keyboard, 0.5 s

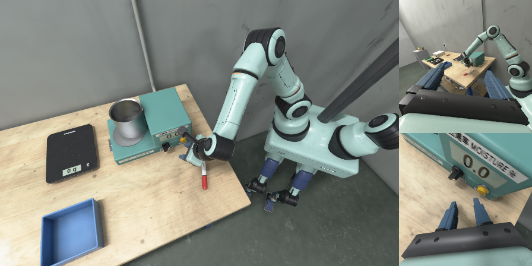R -29 621 330, -44 82 37, 39 -20 90, 38. L 521 297 89, -92 7 39, 39 37 84, 94. Camera 663, 3 83 56, 100 -4 0

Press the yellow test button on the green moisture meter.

R> a7 f1 w18
